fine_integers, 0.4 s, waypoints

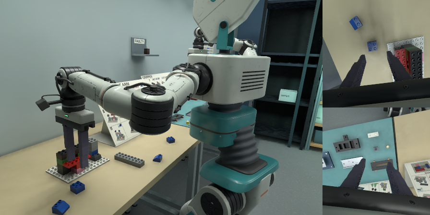R 430 -260 293, 0 0 -100, 0 100 0, 57. L 182 567 97, 0 0 -100, 97 26 0, 56. Base. Camera -449 770 438, 73 -63 -25, -64 -76 4
42981,-26035,29280,-6,31388,-19,5652,18162,56663,9701,19059,24920,-2,5637,0,0,0

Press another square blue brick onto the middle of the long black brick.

42998,-26017,29268,4,31404,-28,5652,16848,57562,6012,19243,24827,1,5637,-9,2,-1
